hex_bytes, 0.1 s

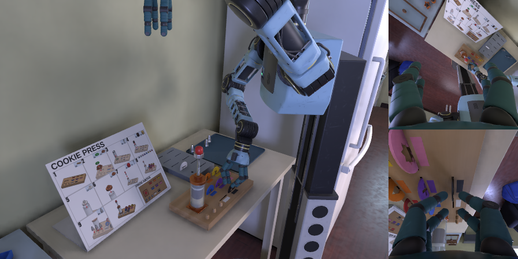R 163 672 988, -24 92 -32, 80 0 -60, 18, tips 19 -17 131, 19 17 131, -19 16 131, -19 -17 131. L -86 76 785, 0 100 0, 2 0 100, 112, tips 19 66 131, 19 -66 131, -19 -66 131, -19 66 131. Base. Camera 745, 1 41 91, 100 -2 0

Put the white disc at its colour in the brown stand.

7C77FA76881298F818D638008008008008008008008008008008008007FA8067FD800800800000800800800800800800800800800800800800800800800
